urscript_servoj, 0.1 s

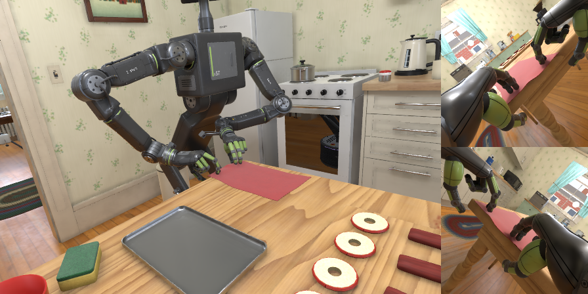R joints 7 82 -91 116 -104 -54 147, 233 -270 -4, 50 30 -81, 69 43 58, 47, tips 15 16 124, 23 78 125, 7 78 125, -10 40 66, -21 39 60. L joints 36 5 -120 107 -44 -88 96, 238 -138 -4, 49 -29 -82, -70 42 -57, 48, tips 15 -16 124, 24 -78 125, 6 -79 126, -10 -40 66, -22 -39 60. Torso joints 402. Camera 895 -858 383, -68 67 -31, 72 68 -10
servoj([0.1157, 1.4361, -1.5890, 2.0277, -1.8171, -0.9404, 2.5619]) # right
rq_move(131) # right
set_thumb([0.015, 0.016, 0.124]) # right
set_index([0.023, 0.078, 0.125]) # right
set_middle([0.007, 0.078, 0.125]) # right
set_ring([-0.010, 0.040, 0.066]) # right
set_little([-0.021, 0.039, 0.060]) # right
servoj([0.6212, 0.0905, -2.0888, 1.8596, -0.7643, -1.5340, 1.6677]) # left
rq_move(129) # left
set_thumb([0.015, -0.016, 0.124]) # left
set_index([0.024, -0.078, 0.125]) # left
set_middle([0.006, -0.079, 0.126]) # left
set_ring([-0.010, -0.040, 0.066]) # left
set_little([-0.022, -0.039, 0.060]) # left
set_torso([0.402])

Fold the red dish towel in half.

servoj([0.1132, 1.4358, -1.5910, 2.0259, -1.8305, -0.9544, 2.5741]) # right
rq_move(133) # right
set_index([0.024, 0.077, 0.126]) # right
set_middle([0.007, 0.076, 0.124]) # right
servoj([0.5900, 0.1084, -2.0652, 1.8583, -0.8090, -1.5122, 1.6468]) # left
rq_move(132) # left
set_index([0.024, -0.077, 0.125]) # left
set_middle([0.006, -0.077, 0.125]) # left
set_ring([-0.009, -0.040, 0.066]) # left
set_little([-0.021, -0.039, 0.060]) # left
